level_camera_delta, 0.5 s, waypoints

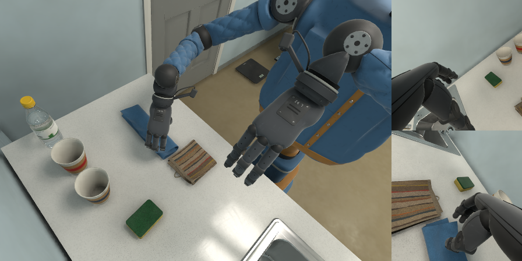R -21 686 431, 1 100 5, -18 5 -98, 45, tips 17 16 124, 26 77 125, 6 77 124, -15 78 121. L 163 371 228, 0 100 0, 71 0 70, 96, tips 17 13 122, 29 -106 123, 6 -107 125, -18 -107 121. Camera 758, 11 82 57, 99 -13 0

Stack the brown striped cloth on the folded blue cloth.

R647494481476560511501t500500500i500500499m500501500r500500500 L501500500500500500500
